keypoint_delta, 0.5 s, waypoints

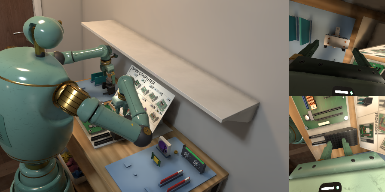R -36 809 1091, -8 99 11, 84 0 54, 33. L -148 830 1515, 16 98 12, 59 0 -81, 109. Base. Camera 964, 6 53 85, 99 -11 0

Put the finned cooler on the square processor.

R499500501502500498502500498 L509521510496499506505500495 B500500500
